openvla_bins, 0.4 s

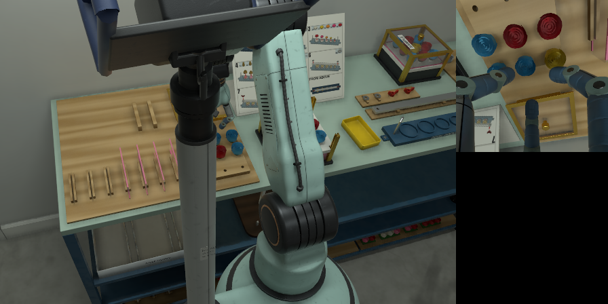R -47 -92 1263, -7 66 75, -89 -38 26, 47, tips 0 -31 146, 27 16 147, -27 16 147. Base. Camera 1030, 7 -65 -75

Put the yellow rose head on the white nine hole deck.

99 152 149 128 128 128 84 128 128 128 128 128 128 128 128 128 128 128 128
